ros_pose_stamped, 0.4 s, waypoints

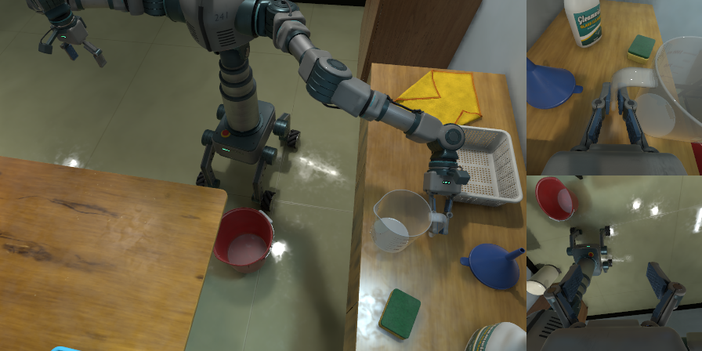R 394 -279 1026, 0 0 -100, 0 -100 0, 96. L 538 803 915, 86 20 -47, 24 -97 1, 10. Base. Camera 965 563 1712, -46 -23 -86, -36 93 -6
right_pose: {position: {x: 0.3944, y: -0.2789, z: 1.0262}, orientation: {x: -1.000, y: 0.001, z: 0.002, w: 0.001}}
right_gripper: {position: 0.0960}
left_pose: {position: {x: 0.5384, y: 0.8035, z: 0.9149}, orientation: {x: -0.851, y: -0.106, z: -0.512, w: 0.056}}
left_gripper: {position: 0.0103}
base: {forward: 0.0000, left: 0.0000, turn_left: 0.000}

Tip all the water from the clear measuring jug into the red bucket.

right_pose: {position: {x: 0.3944, y: -0.2786, z: 1.0265}, orientation: {x: -1.000, y: 0.000, z: 0.002, w: 0.001}}
left_pose: {position: {x: 0.5392, y: 0.8030, z: 0.9145}, orientation: {x: -0.851, y: -0.102, z: -0.511, w: 0.061}}
left_gripper: {position: 0.0376}
base: {forward: 0.0000, left: -0.0001, turn_left: 0.000}
